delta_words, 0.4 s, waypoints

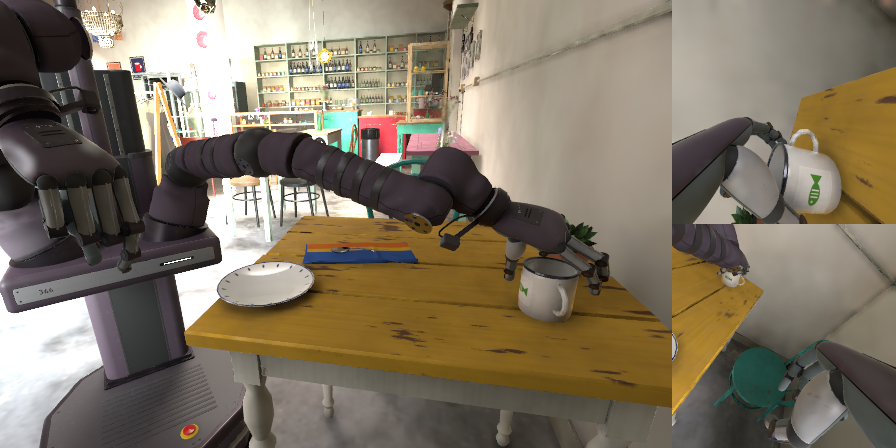R -258 151 365, 0 100 0, 91 0 -43, 19, tips 15 17 139, 15 67 140, 6 35 80, -9 32 70, -22 32 63. L 347 286 540, 48 84 25, -71 20 68, 111, tips 15 21 139, 24 -105 141, 7 -105 141, -9 -33 70, -22 -31 63. Camera 343, -1 31 95, 100 3 0

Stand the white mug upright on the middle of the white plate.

R right 0 tipaway 0 close 1t500499500i499502500m500500500r500500500l500500499 L left 3 down 1 near 4 tipaway 0 open 1t500499500i500500500m500500500r500500500l500500500
